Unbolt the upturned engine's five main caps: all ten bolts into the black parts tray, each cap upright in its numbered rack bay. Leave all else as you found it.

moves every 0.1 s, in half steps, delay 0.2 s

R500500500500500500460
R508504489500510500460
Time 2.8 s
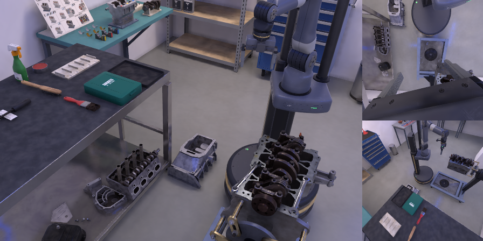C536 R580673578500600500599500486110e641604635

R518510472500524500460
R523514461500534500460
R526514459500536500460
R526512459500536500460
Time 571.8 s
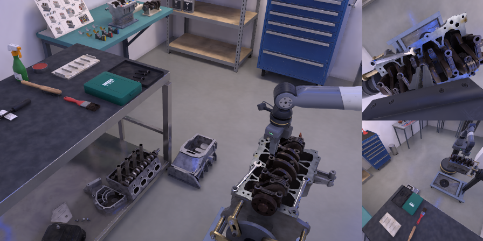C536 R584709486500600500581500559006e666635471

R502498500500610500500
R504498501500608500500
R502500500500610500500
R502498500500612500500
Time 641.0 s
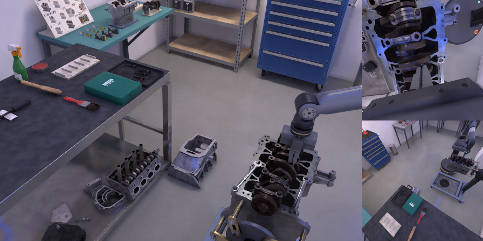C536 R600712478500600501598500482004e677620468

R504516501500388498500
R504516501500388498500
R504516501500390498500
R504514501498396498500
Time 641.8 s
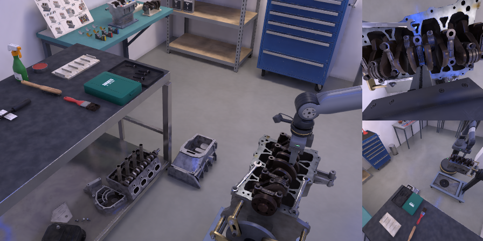C536 R600712478500600500532500595004e677620468

R502504500
R502492502500502498500
R502490502500514498500
R504492503500534500500
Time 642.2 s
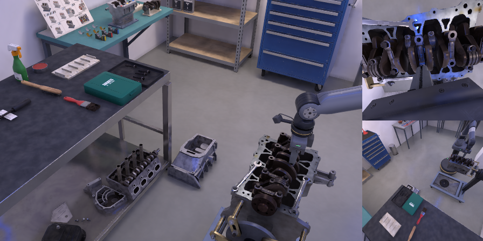C536 R600712478500600501532499595004e677620468

R504498501500566500500
R502498500500594500500
R502500498500606502500
R502500500502608502500
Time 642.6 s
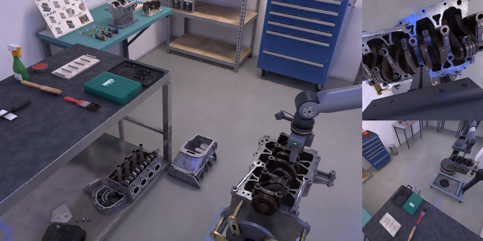C536 R600711478501600500572499570004e678620468

R502498500502608500500
R502498500500608500500
R502498500500608500500
R504498501500610500500
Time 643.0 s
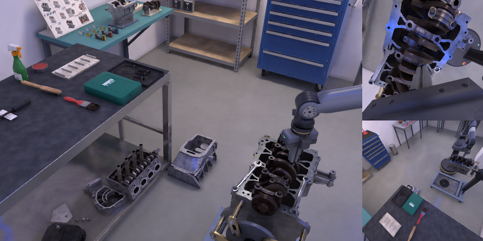C536 R600711477501600501600499507004e678620468

R504500501500612500500
R502500500500608502500
R502500502502608502500
R502498502502610500500
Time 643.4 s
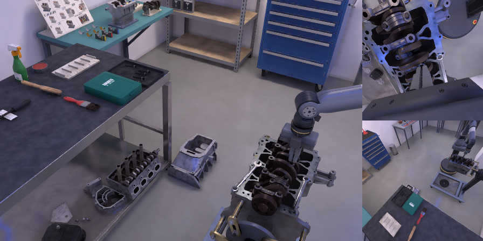C536 R600711477500600500566500425004e678620468

R502498500500610500500
R502498500500610500500
R504498503500608500500
R502498502500610502500
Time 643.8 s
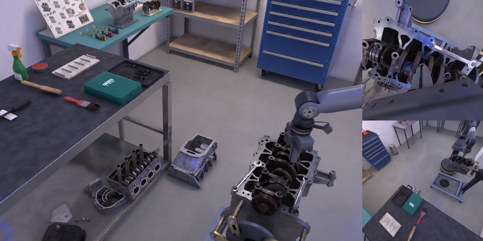C536 R600711477501600501499501400004e678620468

R502500500500610502500
R502500500500610500500
R504500501500608500500
R504500501502610500500
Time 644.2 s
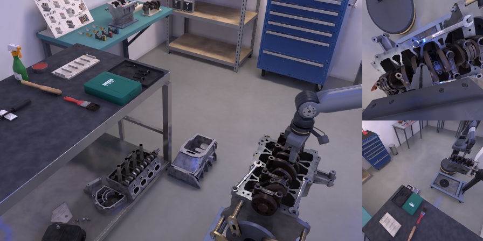C536 R600711478501600500426501432004e677620468

R502498500502610500500
R502498500500610502500
R502498500500610502500
R504498501500608500500
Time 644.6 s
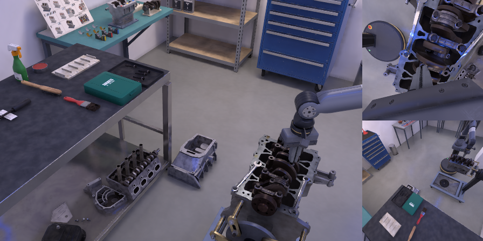C536 R600711477501600501400501508004e678620468

R502500500502610500500
R502500500502610500500
R502498500500610502500
R502498500500602502500
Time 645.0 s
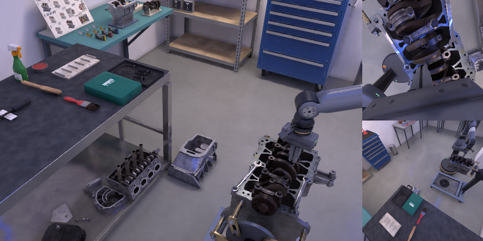C536 R600711478501600501437500578004e677620468

R502502500500566500500
R502508500500524500500
R504514501
R504516501
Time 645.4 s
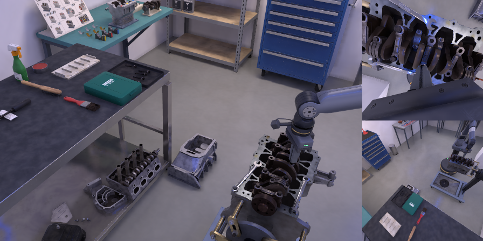C536 R600712477501600500492500600004e677620468

hold
R504516501
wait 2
R504516501500484498500
R504516501500462498500
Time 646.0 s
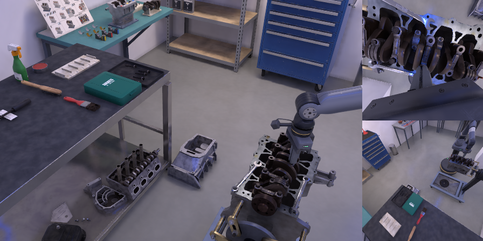C536 R600712477500600500492500600004e677620468

R504514501500432498500
R502514500500404498500
R502514500500390498500
R502514500500388498500
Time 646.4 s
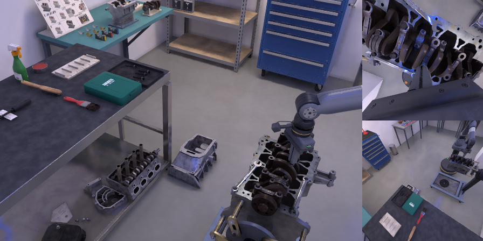C536 R600712477500600501458499591004e677620468

R502514500500386498500
R502514500498388498500
R502514500498390498500
R502514500500388498500
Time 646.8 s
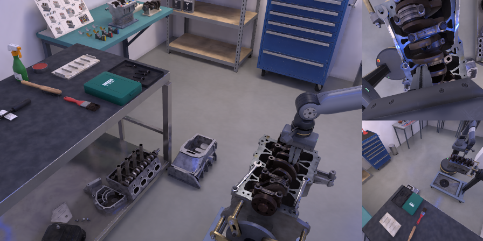C536 R600712478500600501405500531004e677620468

R502514500500386500500
R502514500498388498500
R502514498498388498500
R502514498500390498500
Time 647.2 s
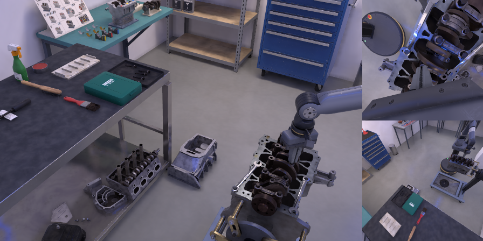C536 R600712478500600501413500451004e677620468

R502514498500386498500
R502514498498388498500
R502514498498388498500
R502514498500386498500
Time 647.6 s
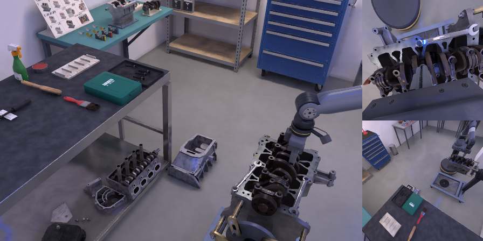C536 R600712478500600500485501401003e677620468

R502514498500386498500
R502514498498388498500
R504516499498388498500
R504516499500386498500
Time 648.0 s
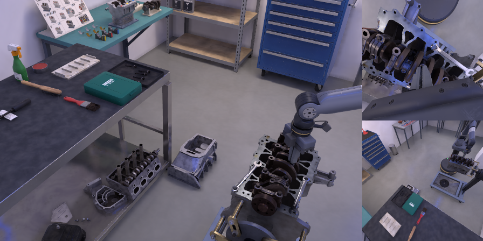C536 R600712478500600501562500422003e677620468

R504516499500390498500
R504516499498388498500
R504516499498388498500
R504516499500386498500
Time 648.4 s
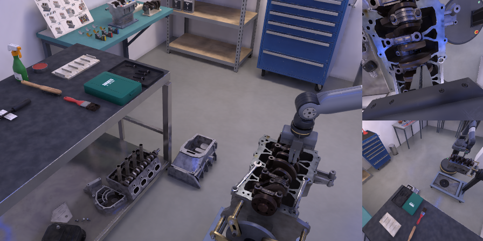C536 R600712478500600501598500482003e677620468

R504516499500388498500
R504516499498388498500
R504516501498388498500
R504516501500394498500
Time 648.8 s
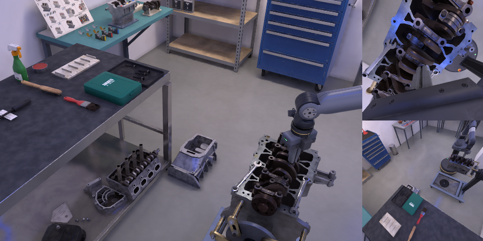C536 R600712478500600501580500560003e677620468

R504516501500434498500
R504516501500476498500
hold
hold
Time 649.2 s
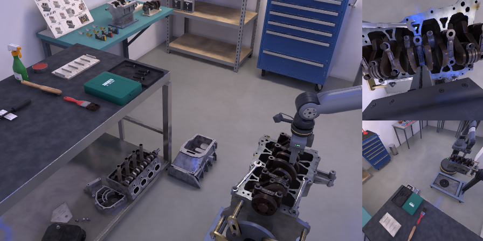C536 R600712477500600501533499595003e677620468

R504504501
R504494501500502498500
R504492501500514500500
R502492500500532500500
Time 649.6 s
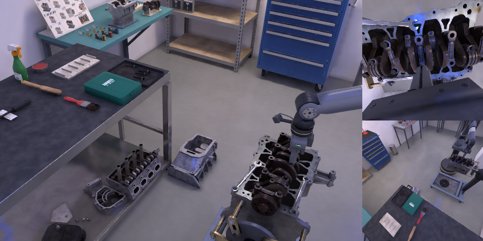C536 R600712478500600501532499595004e678620468

R502496502500566500500
R502498500500594500500
R502498500500608502500
R502498500500610502500
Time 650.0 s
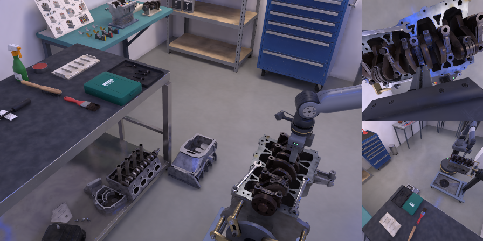C536 R600711478501600501564499577004e678620468

R502498500500608500500
R502500500500610500500
R502500500502610500500
R504498501502610500500
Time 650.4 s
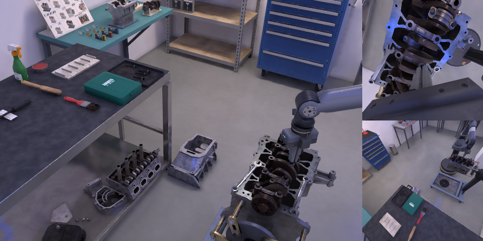C536 R600710477500600500600500506004e678620468

R504498501500610500500
R502498502500610500500
R502498502500610500500
R502500500500608502500
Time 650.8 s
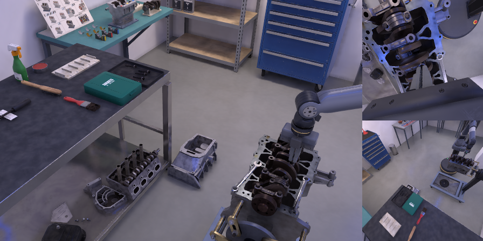C536 R600710477501600500573500431004e678620468

R502500500500610502500
R502498500500610500500
R502498502500610500500
R504500503502610500500
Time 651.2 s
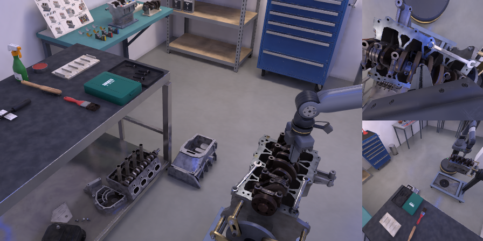C536 R600711477500600500499500400004e678620468

R504500501502610500500
R502498500500610500500
R502498500500610502500
R502498500500610502500
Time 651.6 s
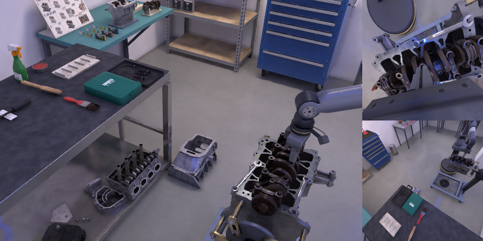C536 R600711477501600501427501432004e678620468

R502498500500610500500
R502498502500608500500
R502500500502610500500
R504498501502612502500
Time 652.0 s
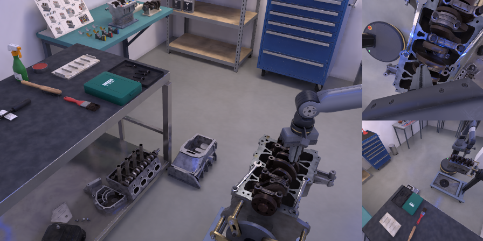C536 R600710478501600500401501517004e678620468

R504500501500610502500
R504500501500608500500
R502500500500610500500
R502500500502602500500
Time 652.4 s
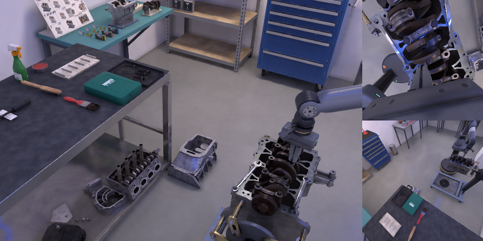C536 R600711478500600500438500578004e678620468

R502504502502566500500
R502508500500524500500
R502512500
R504516503
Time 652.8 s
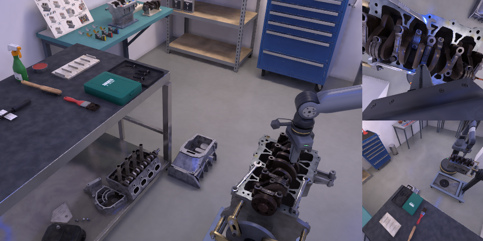C536 R600711478501600501492499600004e677620468

hold
hold
R504516503500484498500
R504516503500464498500
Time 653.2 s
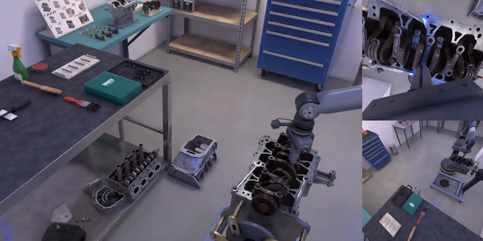C536 R600712478500600500492500600004e677620468

R502516500500432498500
R502516500500404498500
R502516500500390500500
R502516502500388500500
